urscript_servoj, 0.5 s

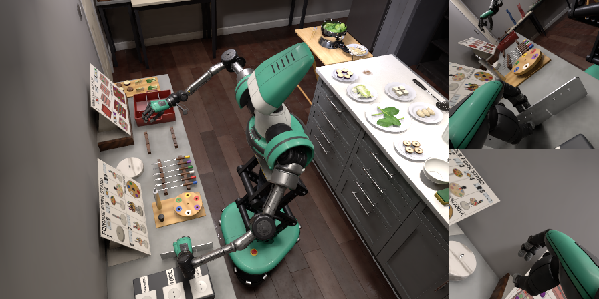R joints 30 91 -51 106 -73 -11 145, 543 -407 233, 67 0 -75, 70 34 63, 30, tips 15 24 125, 24 69 125, 6 70 125, -10 40 66, -22 39 60. L joints 43 40 -37 50 104 -87 -102, 490 287 45, -2 -24 -97, 4 97 -24, 21, tips 15 -29 124, 23 -65 125, 6 -65 125, -10 -41 66, -21 -39 60. Torso joints 332. Base. Camera 516 967 1435, -19 -65 -74, -96 28 0
servoj([0.5292, 1.5921, -0.8981, 1.8529, -1.2725, -0.1963, 2.5281]) # right
rq_move(175) # right
set_thumb([0.015, 0.024, 0.125]) # right
set_index([0.024, 0.069, 0.125]) # right
set_middle([0.006, 0.070, 0.125]) # right
set_ring([-0.010, 0.040, 0.066]) # right
set_little([-0.022, 0.039, 0.060]) # right
servoj([0.7592, 0.6930, -0.6488, 0.8743, 1.8064, -1.5207, -1.7781]) # left
rq_move(199) # left
set_thumb([0.015, -0.029, 0.124]) # left
set_index([0.023, -0.065, 0.125]) # left
set_middle([0.006, -0.065, 0.125]) # left
set_ring([-0.010, -0.041, 0.066]) # left
set_little([-0.021, -0.039, 0.060]) # left
set_torso([0.332])
set_base([0.000, 0.000, 0.0000])

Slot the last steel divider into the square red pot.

set_thumb([0.015, 0.025, 0.125]) # right
set_middle([0.006, 0.069, 0.125]) # right
set_ring([-0.010, 0.040, 0.065]) # right
set_little([-0.021, 0.039, 0.060]) # right
servoj([0.7638, 0.6817, -0.6497, 0.8502, 1.8011, -1.5202, -1.7943]) # left
rq_move(222) # left
set_thumb([0.015, -0.034, 0.124]) # left
set_index([0.023, -0.061, 0.125]) # left
set_middle([0.006, -0.061, 0.125]) # left
